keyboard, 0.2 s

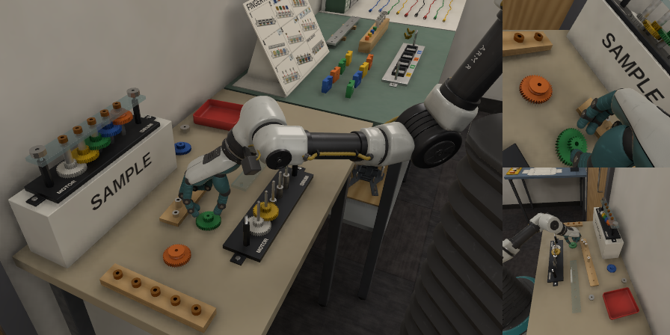R -89 571 638, -3 100 -2, -100 -3 2, 27, tips 15 26 125, 24 68 125, 6 68 126, -10 40 66, -22 39 59. Base. Camera 608, 0 59 81, 100 0 0

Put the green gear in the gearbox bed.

> d1 f1 w1 x1
